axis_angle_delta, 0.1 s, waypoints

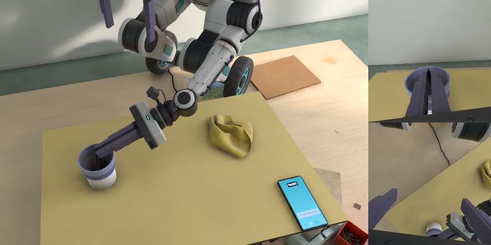R 372 20 312, 0 0 -100, 0 100 0, 128. L 636 91 115, 79 -55 -28, -57 -82 1, 7. Camera 989 555 825, -58 -34 -74, -51 86 0

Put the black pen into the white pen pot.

right position: 0.0 0.0 0.0
left position: 0.0 0.0 0.0; rotation: 0.77 0.60 0.21 0.9; gripper: 2.6
